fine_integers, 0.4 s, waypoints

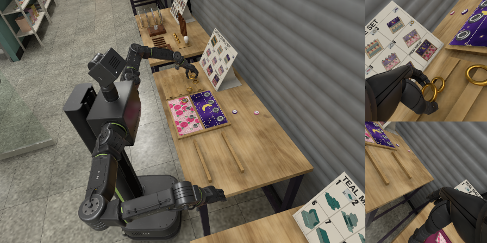R 469 -420 198, 0 0 -100, 82 57 0, 81, tips 13 -10 103, 18 89 104, 3 89 105, -11 90 102, -24 88 86. L 378 646 34, 2 1 -100, -100 -2 -2, 42, tips 13 -10 104, 20 -64 105, 5 -65 106, -9 -34 54, -18 -33 49. Base. Camera 499 -860 1065, -12 71 -70, 99 4 -13
46945,-41980,19805,-14640,-27790,-1,8060,1256,-1031,10331,1773,8901,10426,332,8950,10526,-1054,8992,10217,-2367,8785,8576,37777,64619,3423,-22327,21803,-207,4194,1256,-1019,10434,2015,-6436,10547,518,-6510,10573,-869,-3447,5385,-1763,-3297,4868,0,0,0

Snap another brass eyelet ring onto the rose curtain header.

46957,-41982,19807,-14753,-27735,67,8060,1253,-1026,10332,1776,8898,10428,330,8947,10526,-1056,8989,10218,-2368,8783,8577,37172,54588,3423,-21501,22718,-327,3891,1271,-1234,10430,2009,-6519,10551,520,-6355,10515,-869,-3347,5485,-1727,-3297,4878,-6,-23,-7
